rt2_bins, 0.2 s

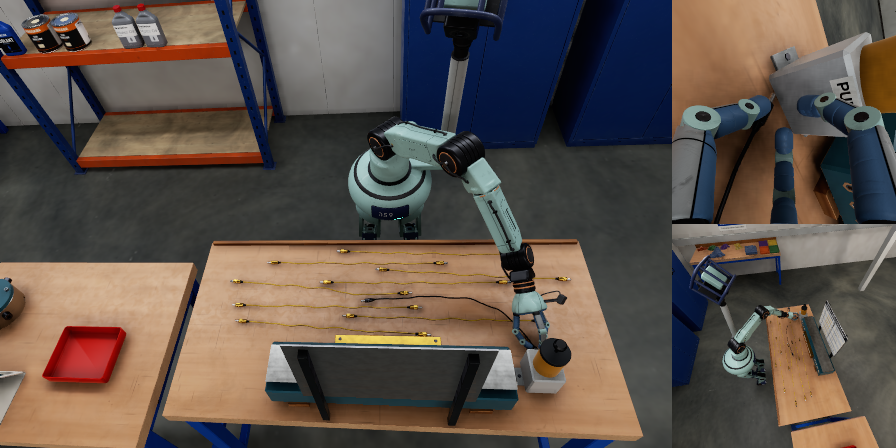R 641 408 41, 82 18 -54, 45 -79 42, 28, tips 0 -22 147, 19 11 146, -19 11 147. Base. Camera 1204 -18 1310, -62 -11 -78, -6 99 -10

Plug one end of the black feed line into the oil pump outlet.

0 129 129 122 127 126 148 204 128 128 128 128 128 128 128 128 128 128 128 128
